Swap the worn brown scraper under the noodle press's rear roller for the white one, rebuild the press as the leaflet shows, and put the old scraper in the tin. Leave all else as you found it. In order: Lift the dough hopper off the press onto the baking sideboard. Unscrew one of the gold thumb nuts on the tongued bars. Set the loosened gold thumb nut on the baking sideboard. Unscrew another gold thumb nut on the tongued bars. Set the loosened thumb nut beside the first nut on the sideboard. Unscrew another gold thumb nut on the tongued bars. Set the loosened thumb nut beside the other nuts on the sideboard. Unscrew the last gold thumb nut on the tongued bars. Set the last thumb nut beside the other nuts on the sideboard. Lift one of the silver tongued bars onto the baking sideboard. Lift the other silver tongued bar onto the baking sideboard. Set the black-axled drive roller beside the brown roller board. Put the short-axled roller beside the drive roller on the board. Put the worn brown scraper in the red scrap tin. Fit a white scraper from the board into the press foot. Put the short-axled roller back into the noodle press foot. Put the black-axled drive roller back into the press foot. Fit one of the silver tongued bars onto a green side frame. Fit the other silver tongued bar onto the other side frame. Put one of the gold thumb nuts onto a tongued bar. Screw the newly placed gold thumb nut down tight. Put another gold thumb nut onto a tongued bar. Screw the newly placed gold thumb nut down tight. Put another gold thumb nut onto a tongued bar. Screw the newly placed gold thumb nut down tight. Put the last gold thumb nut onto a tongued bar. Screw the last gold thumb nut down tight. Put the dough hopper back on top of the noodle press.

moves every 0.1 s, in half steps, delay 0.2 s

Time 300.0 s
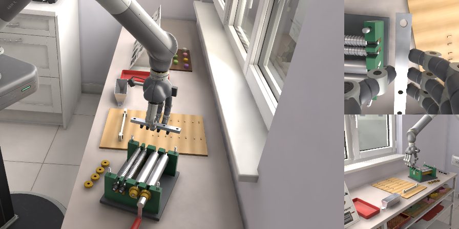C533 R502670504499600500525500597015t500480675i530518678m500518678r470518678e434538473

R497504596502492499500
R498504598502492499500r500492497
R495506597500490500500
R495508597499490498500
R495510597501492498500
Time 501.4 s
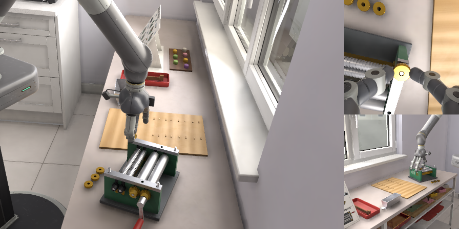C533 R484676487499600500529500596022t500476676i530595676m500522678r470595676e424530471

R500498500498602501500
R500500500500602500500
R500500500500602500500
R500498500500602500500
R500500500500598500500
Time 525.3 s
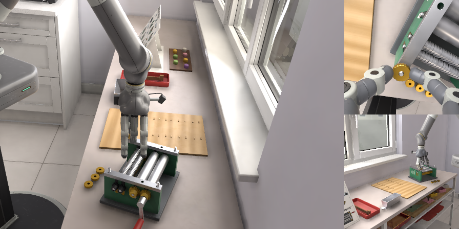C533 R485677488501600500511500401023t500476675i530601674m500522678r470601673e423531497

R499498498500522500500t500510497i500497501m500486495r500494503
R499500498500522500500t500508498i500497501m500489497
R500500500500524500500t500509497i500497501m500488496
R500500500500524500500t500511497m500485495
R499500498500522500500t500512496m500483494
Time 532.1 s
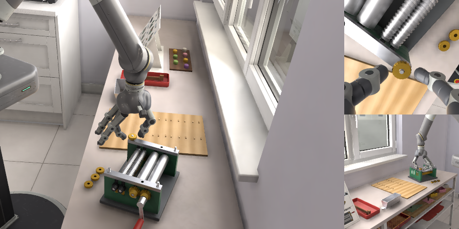C533 R485677489500600500406500467040t500467676i530614665m500530678r470614666e422535514

R502488491r500505495
R500490492500502500500
R499496496r500502498
Ri500501499
hold
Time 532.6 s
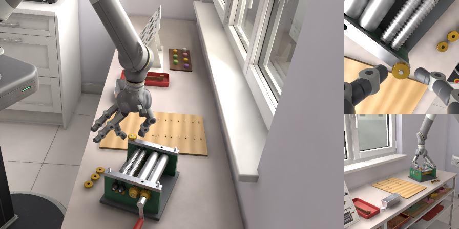C533 R485675487500600500405500468040t500467676i530624657m500530678r470624657e422534513

R500498500500498500500
R500486500500490500500
R500470500500478500500
R499470498500454500500
R498478499500430500500
R495486497500416500500
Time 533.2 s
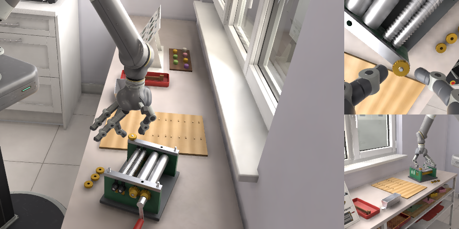C533 R486671487501600500411500455040t500467676i530625657m500530678r470625657e419531510

R493492496500410500500
R490496494500408500500
R486496494501406502500
R483496492500404500500
R481498493500402500500
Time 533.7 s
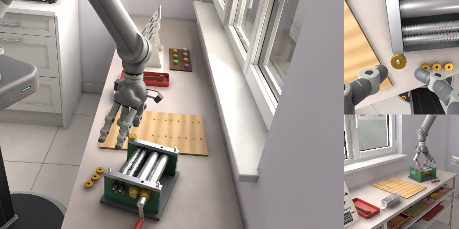C533 R483668487501600500474500403040t500467676i530625657m500530678r470625657e417526499

R479498493501400502500
R481500491501398502500
R478500489500398500500
R476498490500398500500
R478496489501398502500
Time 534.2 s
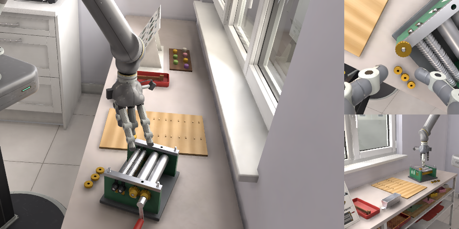C533 R478668485500600500566500425040t500467676i530625657m500530678r470625657e413523489

R478498489501398502500
R479500491500400500500
R479500491500400500500
R479500491501400502500
R478502489501400502500
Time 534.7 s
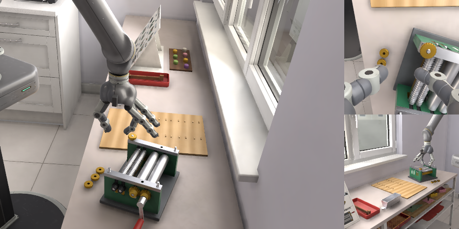C533 R471668482500600500599500514040t500467676i530625657m500530678r470625657e410520480

R476504488501400502500
R476504488500400500500
R476506490500398500500
R476508490500398500500
R476512490501400502500
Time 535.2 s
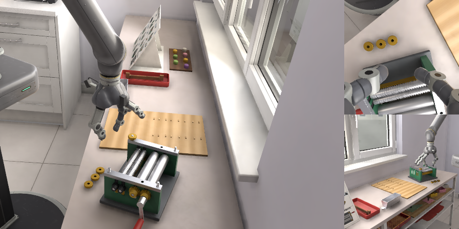C533 R465669478500600500543500590040t500467676i530625657m500530678r470625657e407519472

R478512489501402502500
R483516492500406500500
R488518495500410500500
R493528498500412500500
R498542499500416500500e533522477
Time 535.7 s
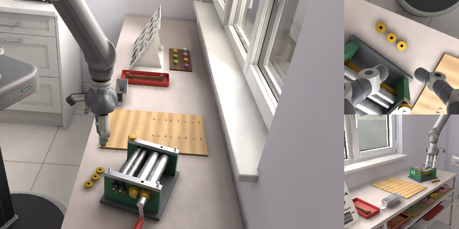C533 R460672475499600499451500587040t500467676i530625657m500530678r470625657e407521464

R499568498500426500500
R499590498500438500500
R500596500500458500500
R500588500499482498500
R500564500499496498500
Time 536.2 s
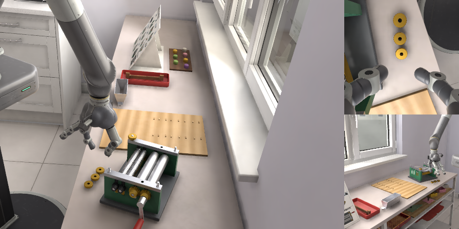C533 R459690475499600500406499534040t500467676i530625657m500530678r470625657e424533459

R500540500
R499518498
R500504500
hold
hold
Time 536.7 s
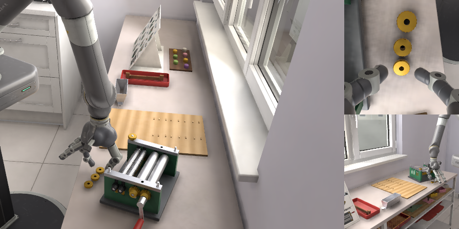C533 R460703475500600500404500529040t500467676i530625657m500530678r470625657e432539462

R500512500t500501500
R501522502
R501516502
hold
hold
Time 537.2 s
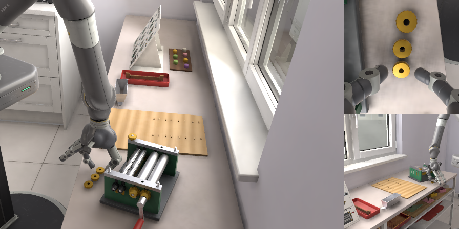C533 R460706475500600499404500530039t500468676i530625657m500530678r470625657e435542464

hold
hold
R501502502
hold
R501504502
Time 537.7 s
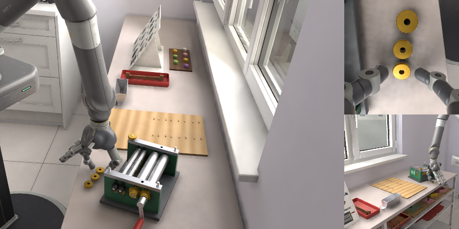C533 R459706475500600499405500530039t500468676i530625657m500530678r470625657e435542464

R500504500
R500504500
R500504500
R500504500
R500504500
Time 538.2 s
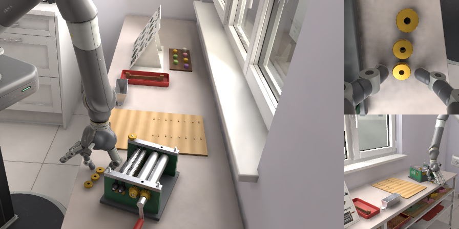C533 R460707476500600499404500530039t500468676i530625657m500530678r470625657e436542465

R500500500
hold
hold
hold
hold
hold
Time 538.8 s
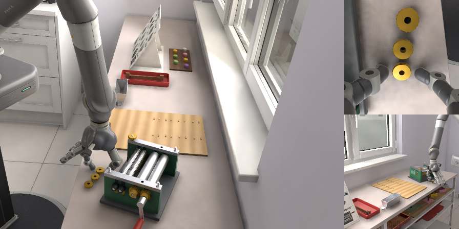C533 R460707476500600499405500530039t500468676i530625657m500530678r470625657e436543465

Rt500504500m500497500
Rt500505500m500496500
hold
Rt500505500m500496500
Rt500505500m500496500
Rt500505500
Rt500505500m500496500
Rt500501500m500499500
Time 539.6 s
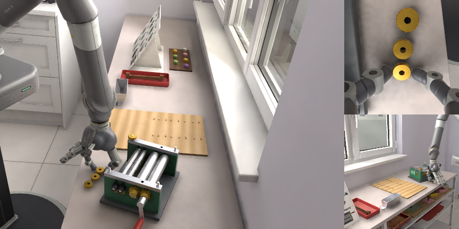C533 R460707476500600499405500530026t500475676i530625657m500524678r470625657e436542465

Rt500504498i500497503m500493498r500497503
Rt500508497i500493506m500487496r500494505
Rt500509497i500493506m500486495r500493506
Rt500509497i500492506m500486495r500492506
Ri500492506r500492506
Ri500492506r500492506
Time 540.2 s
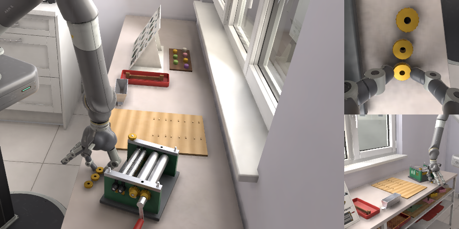C533 R460707476500600499405500530023t500476676i530618663m500523677r470618662e436543465

Ri500492505r500492505
R499498498t500509497i500492505r500492505
R498492499i500492505r500492505
R498486501i500492505r500492505
R500488500i500492504r500492504
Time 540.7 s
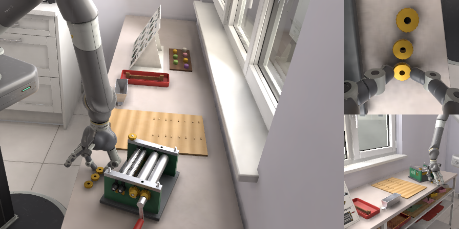C533 R460707475500600499405500530023t500476675i530607670m500522677r470607670e435542464

Rr500492504
hold
Ri500496501r500496502
R500498500
R501488502
